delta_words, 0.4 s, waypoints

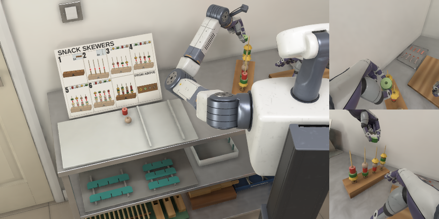R 497 1108 1365, -48 88 -2, -30 -14 94, 96, tips 15 -12 123, 21 106 124, 4 106 125, -13 107 122, -28 104 102. L 329 1016 1506, 49 86 -10, -21 0 -98, 15, tips 15 -26 125, 15 -67 125, 6 -45 65, -11 -42 58, -22 -41 52. Base. Camera 1261, -1 69 72, 100 1 0

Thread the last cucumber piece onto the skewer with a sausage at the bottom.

R right 0 L right 17 down 1 near 3 tipaway 0 close 14t501493498i501507499m500500500r501501501l501501501 B500500500
